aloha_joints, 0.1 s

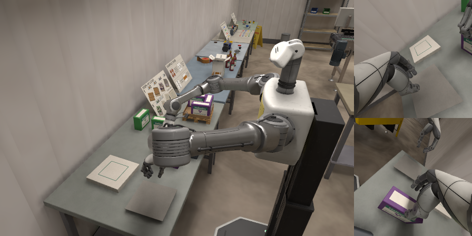R joints 62 44 -72 84 -78 49 133, 585 -38 146, 0 -1 -100, 7 100 -1, 69, tips 12 8 134, 25 93 136, 7 93 136, -11 94 131. L joints 91 69 -107 122 -136 54 -86, 544 240 191, 0 0 -100, -100 0 0, 27, tips 15 -29 135, 25 -72 135, 6 -72 135, -11 -73 131. Torso joints 832. Base. Camera 174 975 986, 29 -81 -51, -94 -33 0
[1.597, 1.204, -1.867, 2.135, -2.367, 0.947, -1.503, 0.26, 0.015, -0.029, 0.135, 0.025, -0.072, 0.135, 0.006, -0.072, 0.135, -0.011, -0.073, 0.131, 1.081, 0.770, -1.259, 1.458, -1.362, 0.855, 2.320, 0.66, 0.012, 0.008, 0.134, 0.025, 0.093, 0.136, 0.007, 0.093, 0.136, -0.011, 0.094, 0.131, 0.832, 0.000, 0.000, 0.000]

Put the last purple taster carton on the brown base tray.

[1.598, 1.202, -1.866, 2.137, -2.367, 0.951, -1.501, 0.26, 0.015, -0.029, 0.135, 0.025, -0.071, 0.135, 0.007, -0.072, 0.135, -0.011, -0.072, 0.131, 1.079, 0.772, -1.259, 1.461, -1.362, 0.854, 2.320, 0.66, 0.012, 0.008, 0.134, 0.025, 0.094, 0.136, 0.007, 0.094, 0.136, -0.011, 0.095, 0.131, 0.832, -0.001, 0.002, -0.004]
